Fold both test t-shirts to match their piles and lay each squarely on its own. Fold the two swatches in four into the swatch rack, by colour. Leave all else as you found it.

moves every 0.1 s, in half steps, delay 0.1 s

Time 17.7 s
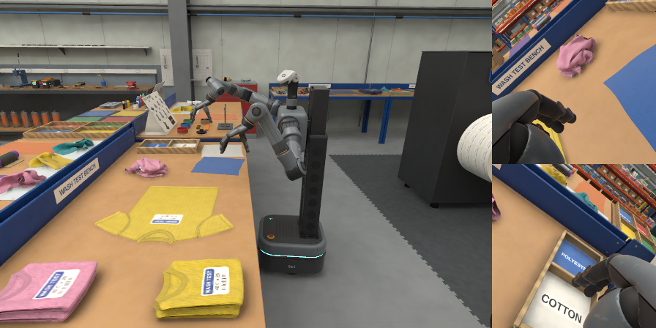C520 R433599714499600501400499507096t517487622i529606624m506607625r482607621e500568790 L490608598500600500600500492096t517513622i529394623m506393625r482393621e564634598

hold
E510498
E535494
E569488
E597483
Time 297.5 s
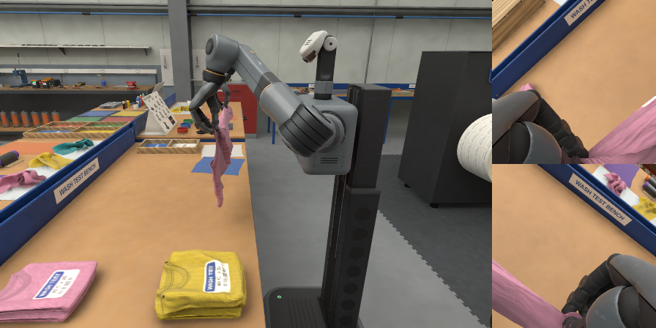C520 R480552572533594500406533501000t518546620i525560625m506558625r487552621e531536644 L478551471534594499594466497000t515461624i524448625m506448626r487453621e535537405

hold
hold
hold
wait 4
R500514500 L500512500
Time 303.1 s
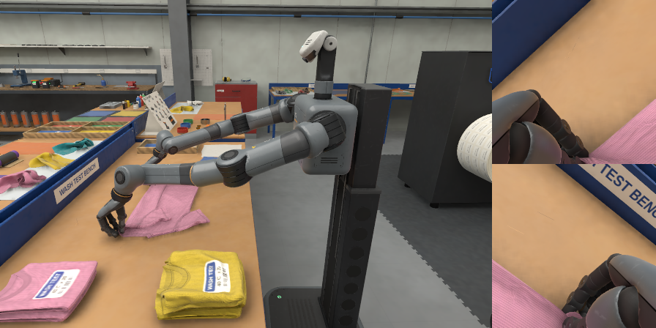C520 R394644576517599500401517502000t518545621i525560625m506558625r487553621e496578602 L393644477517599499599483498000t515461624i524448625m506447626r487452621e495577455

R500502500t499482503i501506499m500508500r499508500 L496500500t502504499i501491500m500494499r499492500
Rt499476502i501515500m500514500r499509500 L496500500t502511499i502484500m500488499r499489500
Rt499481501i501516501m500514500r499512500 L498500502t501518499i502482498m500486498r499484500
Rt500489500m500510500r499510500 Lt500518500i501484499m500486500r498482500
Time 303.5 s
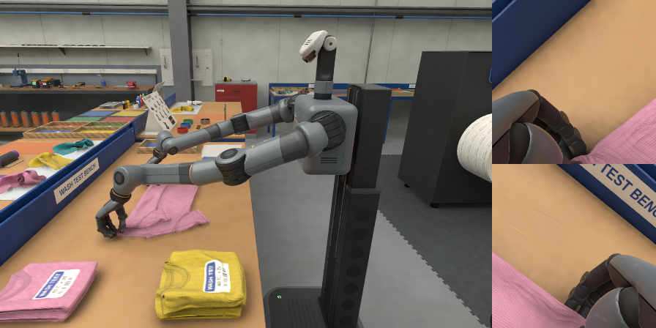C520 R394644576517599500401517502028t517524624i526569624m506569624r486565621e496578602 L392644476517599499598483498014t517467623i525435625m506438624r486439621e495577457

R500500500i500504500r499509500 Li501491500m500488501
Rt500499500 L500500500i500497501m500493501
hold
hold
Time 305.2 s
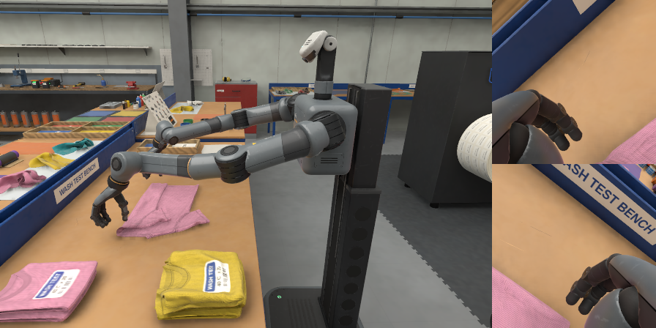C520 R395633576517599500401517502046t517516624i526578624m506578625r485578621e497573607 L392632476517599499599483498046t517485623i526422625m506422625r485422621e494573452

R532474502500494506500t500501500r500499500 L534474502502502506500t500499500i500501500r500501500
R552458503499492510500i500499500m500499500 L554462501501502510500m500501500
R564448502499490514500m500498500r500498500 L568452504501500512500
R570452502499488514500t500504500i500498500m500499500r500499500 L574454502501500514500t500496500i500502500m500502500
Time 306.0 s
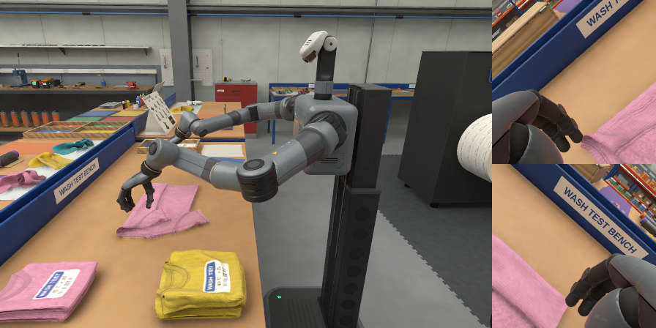C520 R417619577500600501401500488040t517519624i526575625m506576624r485576621e514571632 L416619478501600500600499497039t517481623i526425625m506424625r485424621e511573423

R560500504500490500500t500506499i500496500m500497500r500497500e540484534 L582498507t500501500m500501500r500502500
R560502504500490500500t500499500i500498500 L584500507t499500500m500501500
R558502501500490500500t500503500m500499500r500497500 L582498507t500499500i500501500m500502500r500502500e540486466
R558504499500490498500t501510498i500495499m500497499 L584498509t500497500i500503500m500501500e540484468
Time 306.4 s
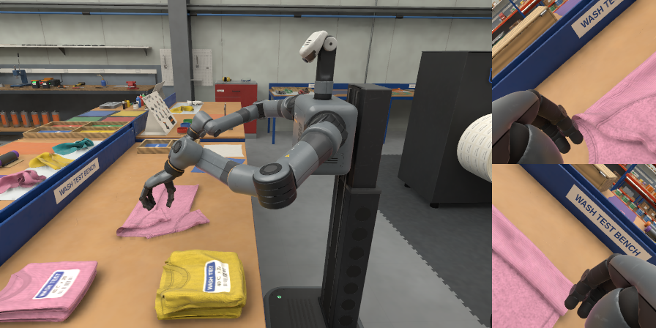C520 R430619577498600501402498481032t517524623i526572624m506573624r485572621e523568641 L434619479499600501600501497038t517481623i526426625m506426625r485426621e521572413

R558504501500490498500t500501500i500497500m500496500r500497500 L585500511t500499500i500501500m500502500e540488472
R556508501498490498500t500503500i500497500m500498500 L583502511t500498500i500502500r500501500e537490476
R552510501498492498500t499496501i500500501r500498500 L579502511t500494499i500504499m500503499r500501500e535488478
R542508501500492498500t500499500 L564502508t500499500i500500499m500501500
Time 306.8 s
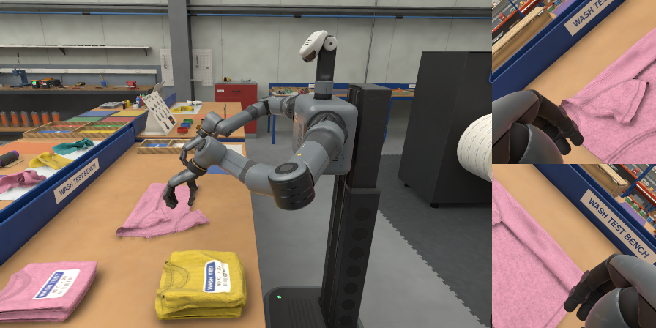C520 R443620577499600500404499474025t517528623i525568624m506570624r485569621e532564646 L452618481499600501600501497033t517478623i526429625m506428625r485427621e529569407

R530506502500494500500t500505499i500497499m500498500 L546502507i500499500
R514504501t500499500i500499499m500501500 L526502504
Rt500503500i500497500m500499500
Rt500496501i500502501m500499500
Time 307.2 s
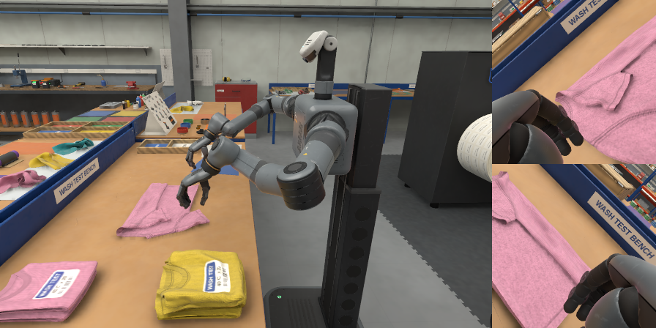C520 R448621578499600500404499471023t517528623i525567624m506570624r485568621e537561648 L461619482499600501600501497032t517477623i526429625m506429625r485428621e534568404

R500502500
R500502500 L500502502r500501500
R498508500500504500500t500499500 L505510514500498500500
R496518500500510500500t500499500 L508522529500494500500r500501500
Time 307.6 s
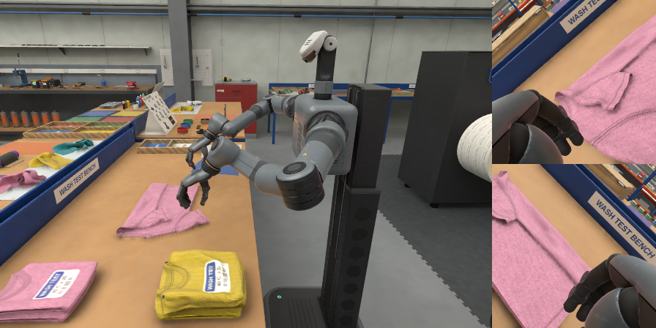C520 R448622578499600500404499471026t517526624i525568625m506568624r485568621e536562648 L461619483500600501600500497032t517477623i526429625m506429625r485428621e534568405

R494530500500518500500 L512536541500490500500t500496500i500502500m500501500
R492538500500522500500r500501500 L513548551500488500500t500499500r500501500
R492538500500524500500 L515550549500488500500t500497500i500502500m500501500
R494536498500524500500i500501500m500501500 L514546541500488500500t500500501m500502500r500501500
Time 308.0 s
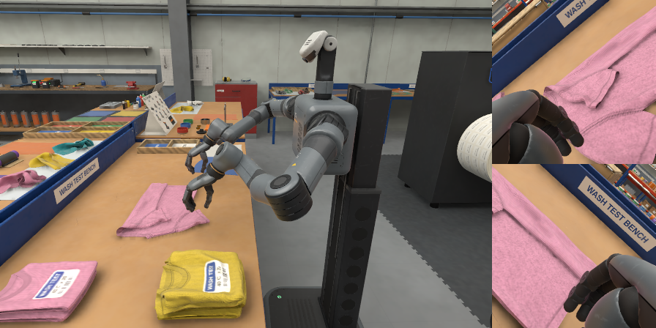C520 R446629578499600500401499484027t517525624i525568625m506568624r485569621e535567647 L463628492500600501600500505029t517476623i526430625m506429625r485429621e529578410

R496538500500524500500 L512542533500486500500t500497500i500502500m500501500r500501500
R498536500502522500500 L509540525500488500500t500501500i500501500
R500538500 L505540518500494500500i500499500e491522519
R500536498500504500500 L501538512i500499500
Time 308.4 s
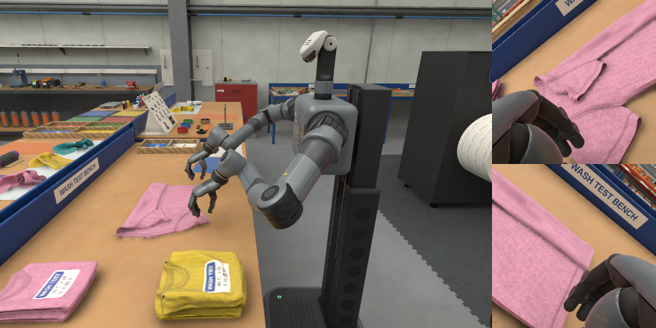C520 R445637578500600501400500501028t517525624i526569625m506569624r485569621e533575644 L465637499500600501599500514027t517475624i525432625m506431624r485430621e525588417

R500534498 L500534506
R500530498 L502530504
R500526500 L502524502
R500520500 L500518500
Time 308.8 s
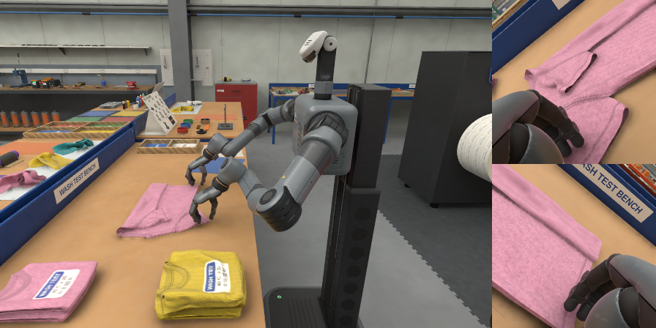C520 R445644577500600501400500502028t517525624i526569625m506569624r485569621e532580642 L466644500500600501599500514028t517476624i526431625m506431624r485430621e525591419

R500514500 L498514498
R500508500 L500510500
hold
Rm500500501
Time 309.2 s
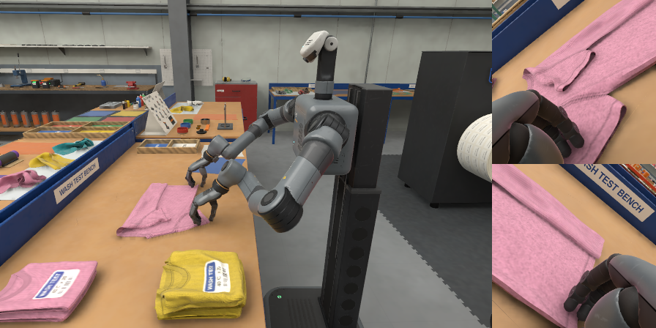C520 R445646577499600501400499502027t517525624i526569625m506569624r485569621e533581642 L465645500499600501599501514027t517476624i525432624m506431624r485430621e525592420

Lm500499501
hold
Rt500502500i500498500m500498500r500498500 Lt500497500i500501501m500501501r500502500
Rt500504500m500499500r501494500 L498508500t501492499i500503500m500501500r501506500
R500508502t500501500m500498500r500498500 Lt501484496i499507498m500504499
Rt500504499i500498500r500495500 Lt502481494i499510497m500505498r500505500
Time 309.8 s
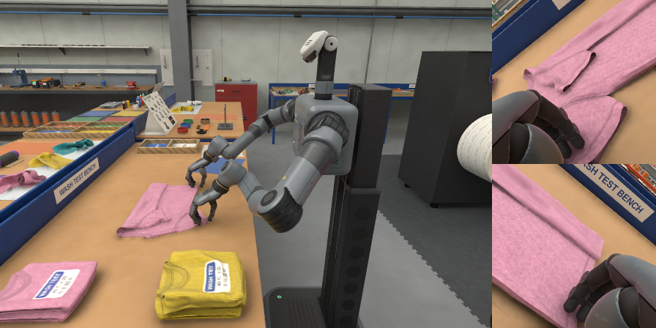C520 R445646577499600501400499502023t517527624i525567625m506567624r486566621e533582642 L465645500499600501599501514021t517471623i525434624m506433624r486434621e525592420

Rt500499500i500499500r500502500 Lt501490497i500506498m500503499r500503500
Lt500500501i500501501m500501501r500503500
Rt500501500i500499500r500498500 Lt499501501i500501500m500501501
Rt501510498i500494499m500498500r500495500 Lr500502500
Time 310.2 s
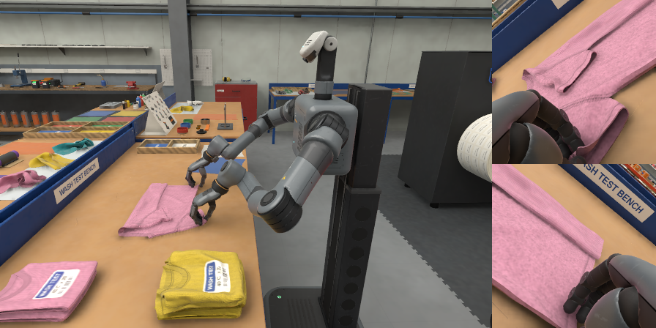C520 R445646577499600501400499502022t517528623i525566625m506566624r486566621e533581642 L465646501499600501599501514004t518460620i525441623m506438623r486439621e525592420

Rt500501500i500499500m500500501r500497500 Lt500500501i500501500r500503500
Rt501507498i500496499m500498499r500497500 Lt500503501i500499501m500500501
Rt501512497i499493498m500496499r500497500 Lt500505501i500498501
Rt501511497i500494498 Lt499505501i500498501r500501500
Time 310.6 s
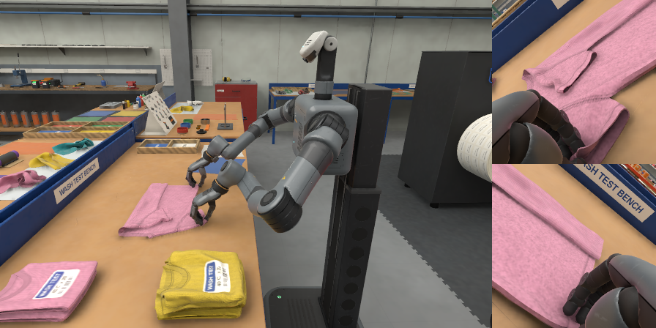C520 R445646577499600501400499502013t518534622i525563624m506564624r486562621e533581642 L465646501499600501599501514004t518461621i525441623m506439623r486441621e525592420

Rt501513495i499492498m500495499 L500506498t500500501i500500501m500500501
R500506500t501510496i499493498m500496499r500498500 Lt500495499i500502500m500501500
Rt502516493i499489497m500494499 Lt501487495i500506498m500503499
R498504500t502517492i499488496m500494498r500498500 L500506498t502482493i499509497m500506499r500502500
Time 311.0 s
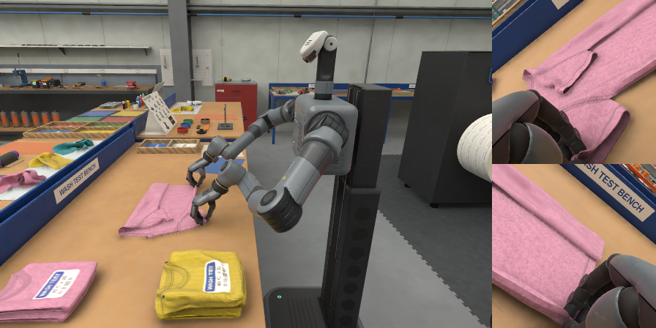C520 R445646578499600501400499502000t518542620i525558623m506560623r486559621e533582642 L465646500499600501599501514003t518461621i524442623m506440623r486442621e525592420

Rt502519491i499487495m500493498r500498500e496494500 Lt502483493i499510497m500506499
Rt503521490i499486494m500493497r500498500 L498506500t503480491i499513495m500505498
Lt504480491i499514495m500505498r500502500
Ri499486495r500499500 Lt504482492i499513495
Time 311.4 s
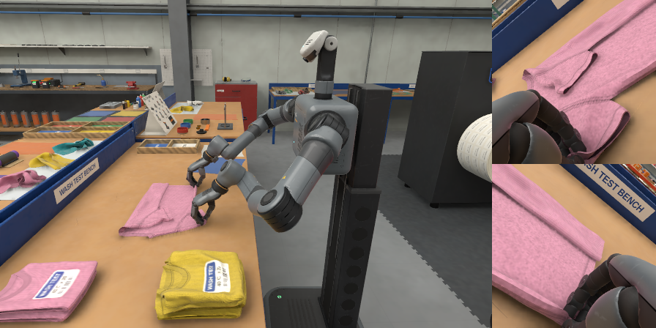C520 R445646578499600501400499502000t518543620i525558623m506559623r487556621e532581642 L465646501499600501599501514000t516456620i524443623m506443623r487444621e525592420

Ri499485494m500492497r500499500 Lt504481491i499514495
Rt503522489i499484494r500499500 Lt504479490i499516494m500507498r500501500
R498506500r500499500 L498506498t505478489r500501500
Rm500492497 Li499516493m500507497r500502500
Rt503523489m500491497r500499500 L498508498t505477489i499517493m500508497
hold
Ri499483493 Lt505477488
Rt503524488m500491496r500499500 Lt505476488r500501500
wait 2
R498502500 L496500498
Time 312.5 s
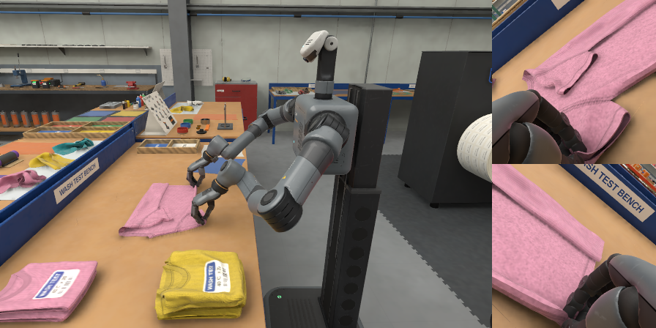C520 R445646577499600501400499502000t518542621i524558624m506558624r487554621e532581642 L464645501499600501599501514000t516456621i524443624m506444624r487448621e525592420

R498496500500500496500 L492488498i499518492
R494486502 L486474497500502496500m500509496
R492476502500500496500 L484462499500504494500
R492474500500500494500 L482458501500504494500
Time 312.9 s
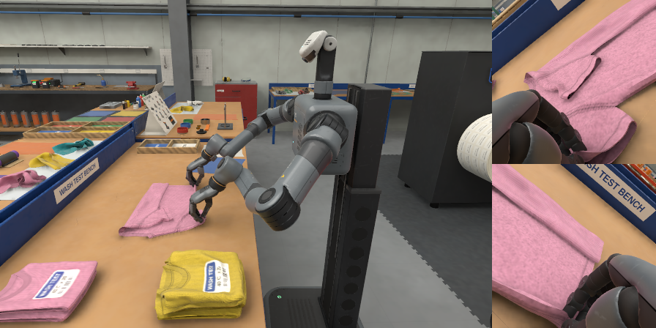C520 R444644578501600501400501502000t518542621i525558624m506558624r487554621e531580642 L462642500501600501599499513000t516456621i524443624m506444624r487448621e524591420

R492476500 L480460501500504496500e480476501
R492480502500500496500 L476466501500504496500e480476501
R490480501500500494500 L474470500500504494500
R490484501498500494500 L476472501500502494500
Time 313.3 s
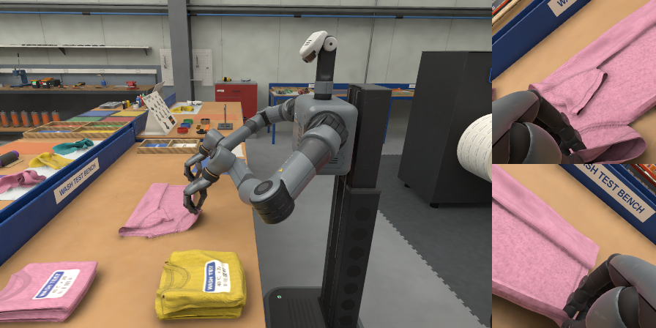C520 R442639578505600501400505502000t518542621i525558624m506558624r487554621e529577641 L458634500505600501599495510000t516455621i524443624m506444624r487448621e520586420

R490486499498498494500 L476472501500502496500
R490490501500500494500 L474474500500504494500
R488488499500500494500 L470474502500504494500
R488488499500500494500 L468476502500502494500
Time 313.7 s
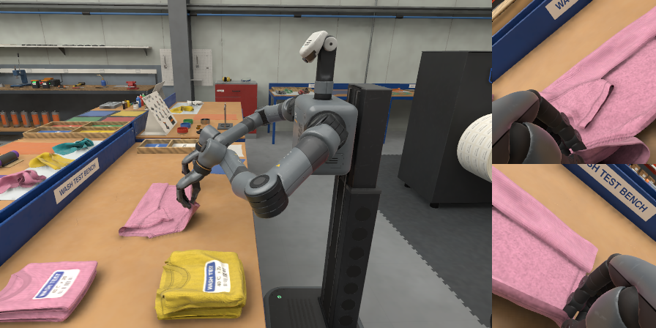C520 R440636578509600501400509502000t518542621i525558624m506558624r487554621e527576640 L452628500510600501599490507000t516455621i524443624m506444624r487448621e516583421

R488490501500500494500 L466478502500502494500
R486490501500500494500 L464480500500504496500
R486490499500500494500 L464480500500504496500
R484490499500500496500 L462482502500502494500
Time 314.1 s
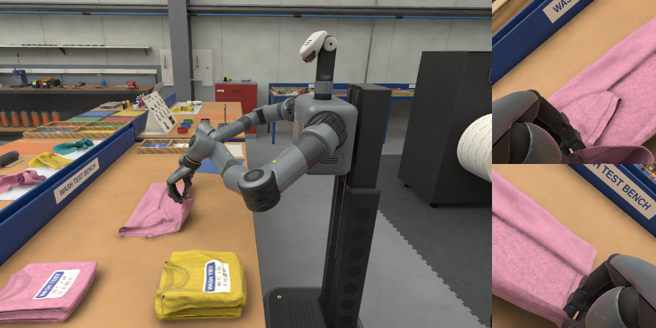C520 R437634578514599501401514501000t518542621i525558624m506558624r487554621e523575639 L445623501514599501599486505000t516455621i524443624m506444624r487448621e512580424

R484492501500500496500 L460484502500502494500
R482494501500500494500 L458484501500504496500
R482496501498500494500 L458484499500504496500
R486498499500500496500m500491496 L466490500500502496500e481482517
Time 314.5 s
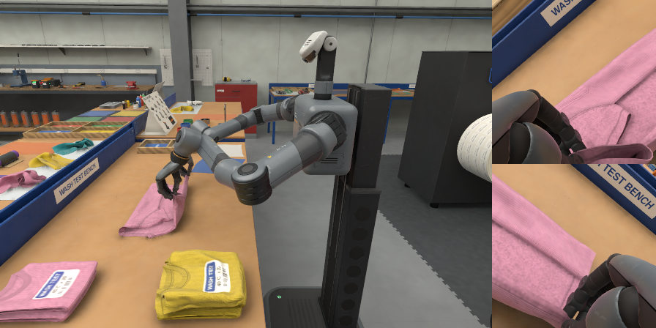C520 R434632578518598501402518501000t518542621i525558624m506558624r487554621e520575637 L436620501518598501598482503000t516455621i524443624m506444624r487448621e507578429

R490498499500500498500 L474494500e485488515
R496500500500500498500 L486498501502500498500e494496508
hold
Lr500501500
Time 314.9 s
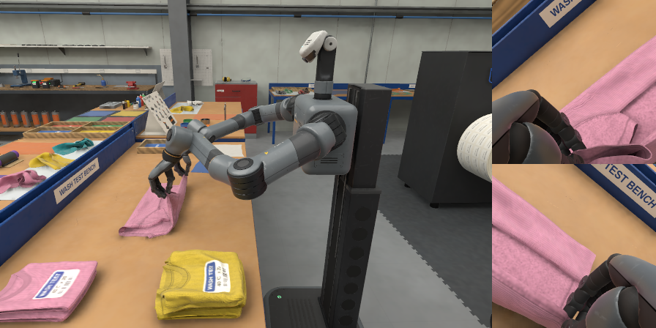C520 R432632578520598501402520501000t518542621i525558624m506558624r487554621e518574635 L431619501521598502598479502000t516455621i524443624m506444624r487448621e504576432

hold
hold
hold
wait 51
R496500500500500498500 L492502502498502500500
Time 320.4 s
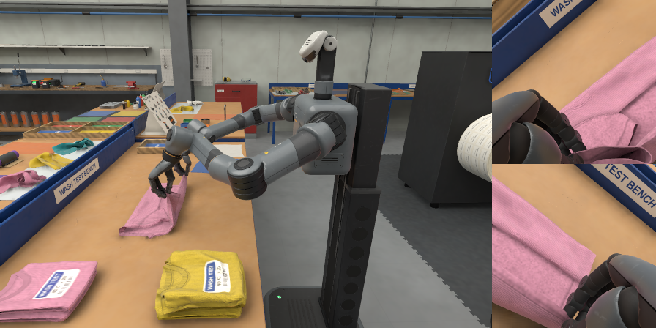C520 R432632578520598501402520501000t518542621i525558624m506558624r487554621e518574635 L431619501521598502598479502000t516455621i524444624m506444624r487449621e505576432

R492500502 L482504501498502498500
R486502501500500496500 L470508500500502496500
R484504499500500494500 L464512500500504494500
R484506499498500494500 L462516502500504494500
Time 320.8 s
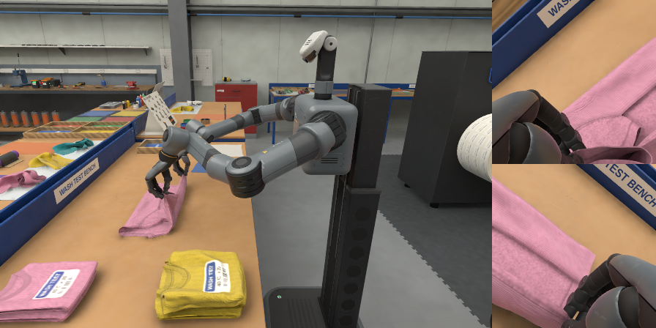C520 R430632578522598501402522502000t518542621i525558624m506558624r487554621e516575634 L428619501522598501598478501000t516455621i524444624m506444624r487449621e503575434

R484506501498500494500 L464516502500504496500
R484506499500500494500 L466516504500504496500
R486508499500500494500 L466518504500504494500
R486508501500500494500 L466518502500504494500
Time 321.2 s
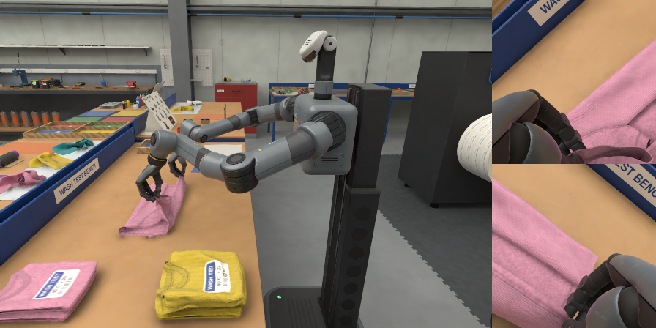C520 R427634578527596500404527502000t518542621i524558624m506558624r487554621e513575630 L420623502527596500596473498000t516455621i524444624m506444624r487449621e499575441

R486508503500500496500 L468520502500504496500
R488510501500500496500 L468520502500504496500
R490510499500500494500 L470522502498504496500
R490510501r500499500 L470522502498504496500
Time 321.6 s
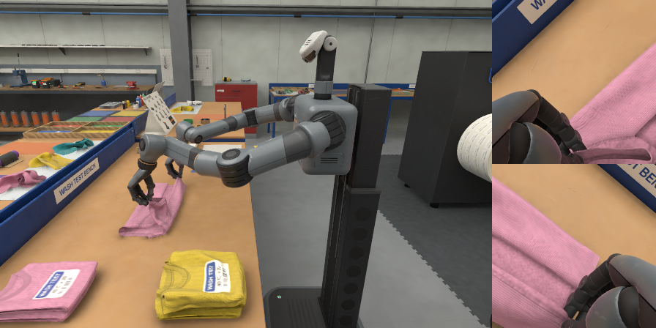C520 R424636578531595500405531502000t518542621i524558624m506558624r487554621e510576627 L413628502531595499595469494000t516455621i524444624m506444624r487449621e496575450

R488512501500500496500 L474526502500504498500
R488514501500500496500e487498485 L476528501500504498500
R488514499 L476530501500504498500
R490516499500500498500 L474530500500504498500
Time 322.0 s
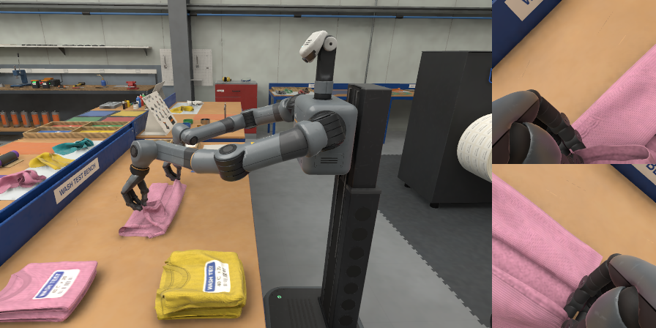C520 R422638578534594500406534501000t518542621i524558624m506558624r487553621e507576623 L407633503534594498594466491000t516455621i524444624m506444624r487449621e493574460

R492518502500500496500t503525488i499482493 L480534503500504496500
R494516500 L494544508498504492500e496476596
R496510500500500498500 L490522501498502498500e499464578
R498504500m500490496 L480488493500500508500e494476526
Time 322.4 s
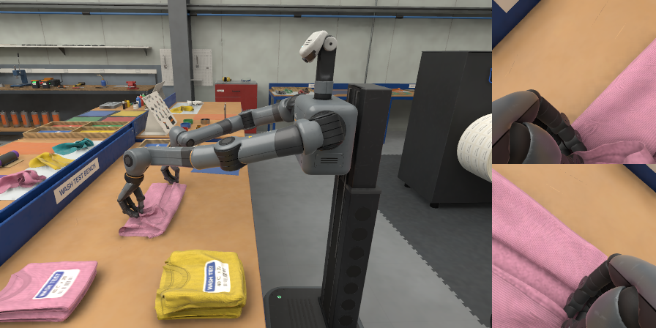C520 R419642578536593500407536501000t518542621i524558624m506558624r487553621e505577620 L403642504539592496591461488000t516455621i524444624m506444624r487449621e492570480

R500500500t503526487i498481492 L490486493e494490494
Rr500499500 Le496498492
L500502498500498500500e496500498
Rm500490496
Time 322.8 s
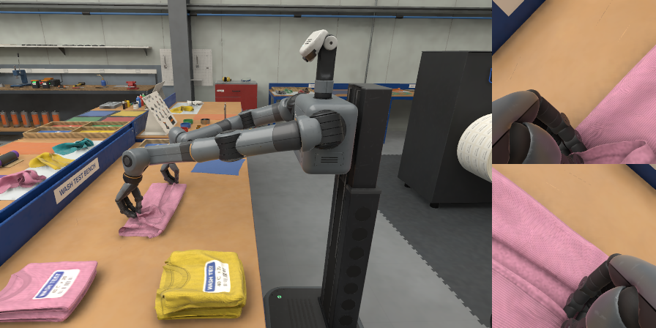C520 R419643578537593501407537501000t518542622i524558625m506558624r487552621e505577620 L401640503536593497592464488000t515455621i524444624m506444624r487449621e491568479

hold
hold
Rt503527486m500489495
hold
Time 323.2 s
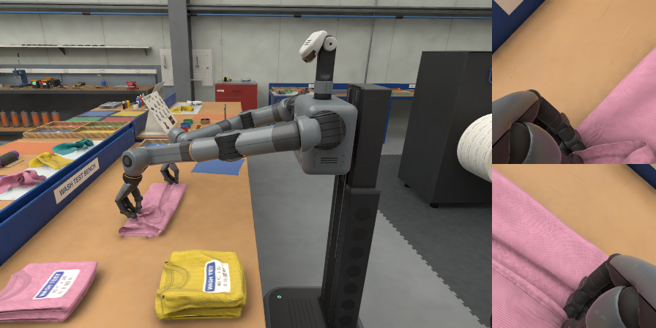C520 R419643579537593500407537501000t518542622i524558625m506558625r487552621e505577620 L401640503536593497592463489000t515455621i524444624m506444624r487449621e491568479

R502500498 L500500500
hold
hold
Rr500499500
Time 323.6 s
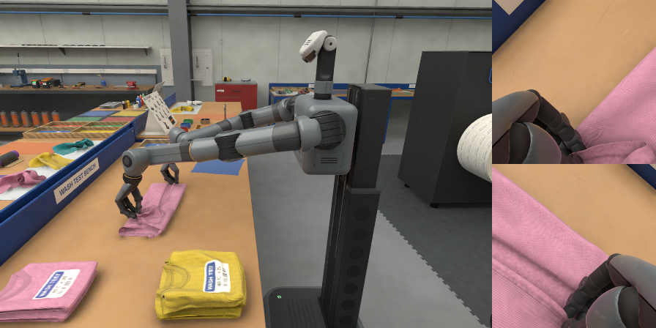C520 R419643578537593500407537501000t518542622i524558625m506557625r487552621e505577620 L401640503536593497592464489000t515455621i524444624m506444624r487449621e491568479

hold
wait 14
R496498500
R492498500
R488500499
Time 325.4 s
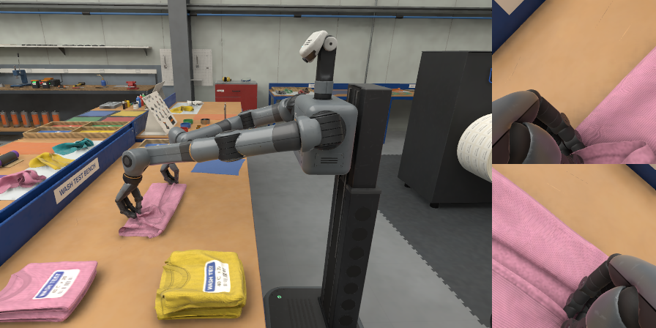C520 R419642578537593500407537501000t518542622i524558625m506557625r487551621e505577620 L401640503536593497592464489000t515455621i524444624m506444624r487449621e491568479

R486500501 L500502500
R484498499
R484498499 L500502502
R486500501 L500502500
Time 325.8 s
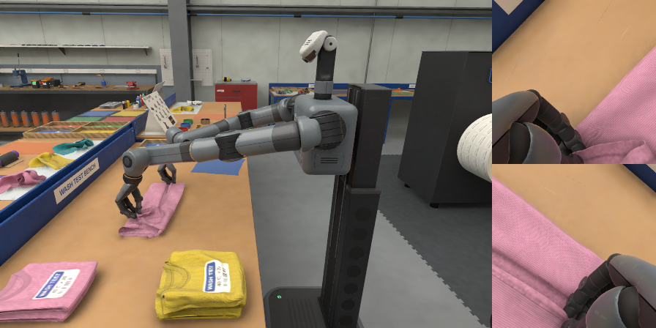C520 R416642578537593500407537501000t518542622i524558625m506557625r487551621e503577617 L401641503536593497592464489000t515455621i524444624m506444624r487449621e491568480

R492500500 L502502498
R496498500
hold
hold
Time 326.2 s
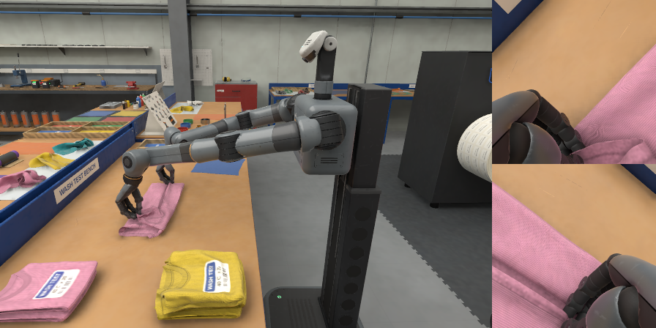C520 R414642578537593500407537501000t518542622i524558625m506557625r487551621e502577615 L401641503536593497592464489000t515455621i524444624m506444624r487449621e491568479

hold
hold
hold
R500500500
R500502502
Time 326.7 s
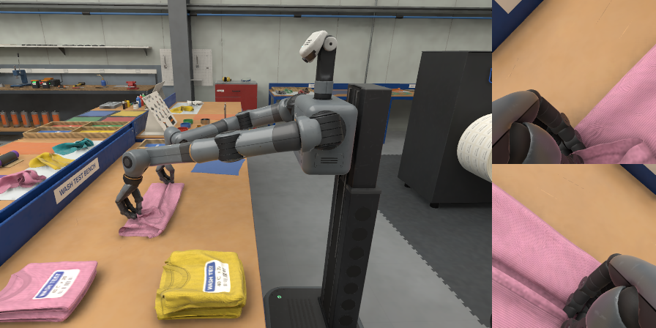C520 R414642578537593500407537501000t518542622i524558625m506557625r487551621e502577615 L401641503536593497592463489000t515455621i524444624m506444624r487449621e491568479

hold
hold
hold
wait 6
R498498500t503526487m500490495r500501500 L498500502t505478489i499516493
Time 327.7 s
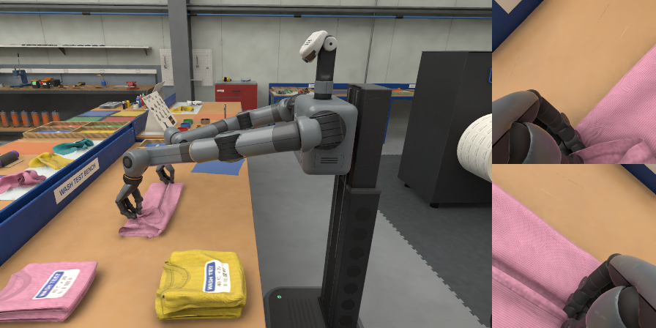C520 R414643579537593500407537501000t518542622i524558625m506557625r487551621e502577615 L401641503536593497592464489000t515455621i524444624m506444624r487449621e491568479

R496500500500500502500t501515493i499488495m500494497r500503500 L496498502500500502500t504488495i499510496m500504498r500497500e502496504
R494500500500500504500t499498500i500499499m500501499r499508500 L492498502500500504500t502505501i500499499m500497500r499492500e500496498
R492500500500500506500t499492502i500502500m500502500r499508500 L490498497500500506500t501510503i500497501m500497501r499492500e500500504
R490498501500500506500t499485502i501508500m500508500r499508500 L490498501502500506500t501518503i501490501m500491501r499491500e502500504
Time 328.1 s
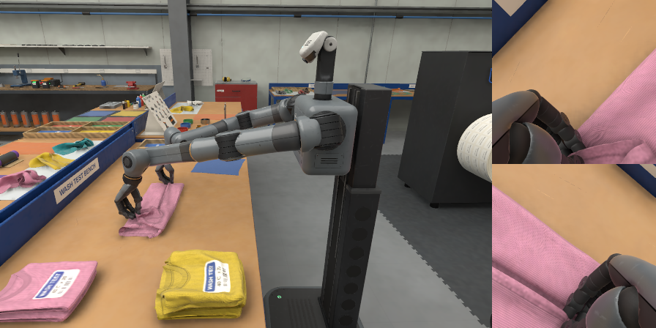C520 R413643578535594500406535501001t518541622i524558624m506558624r487556621e502578615 L400641503534594497593465489000t516457621i524443624m506442624r487444621e491568480

R492500502500500506500t499489502i500505501m500504501r500504500 L492498500502500506500t501512502i501494501m500496501r500496500e496498492
R492500502500500506500t500491500i501507500m500507500r499507500 L492498500500500506500t500509500i501493500m500493500r499493500e497500484
R490498501500500506500t500499500i500502500m500502500r500504500 L492496500500500506500t500501500i500499500m500499500r500497500e495498480
R488496501500500506500t500495500i501506500m500506500r499508500 L492496500502500506500t500505500i501495500m500494500r499493500
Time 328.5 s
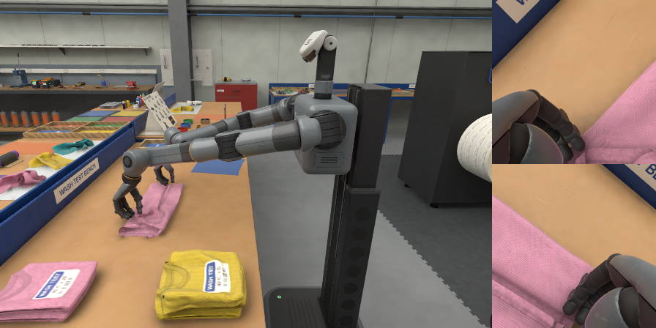C520 R411643579531595500405531501021t517527624i525565625m506565625r486564621e502577615 L398641503530595497595470489020t517472623i525435625m506435625r486436621e491568479

R488490499502500508500t500499500i500502500m500502500r500503500 L490492499502500508500t500502500i500498500m500498500r500497500
R490484499502500508500t500494500i501505500m500506500r499506500 L490486499502500508500t500506500i501494500m500494500r499494500
R492482500500500508500t500498500i500501500m500501500r500501500 L492482500502500508500t500502500i500498500m500498500r500498500
R496478500499496510500t500496500i500504500m500504500r500504500 L496478500501502510500t500504500i500496500m500496500r500496500
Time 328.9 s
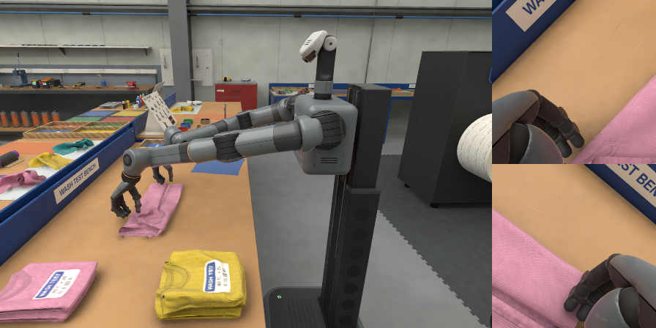C520 R408640579525597501403525501029t517524624i526570625m506570625r485570621e502577615 L396638503525597498596475488029t517476624i526430625m506430625r485430621e490567473

R502474500499492510500t500498500i500502500m500501500r500501500 L502474502501504510500t500502500i500499500m500499500r500498500
R506466502499490512500t500497500i500503500m500502500r500502500 L506468500501504510500t500503500i500498500m500498500r500498500
R508460500499488512500m500501500r500501500 L508464500501506510500
R508462500499490510500t500499500 L508466498501506510500t500501500
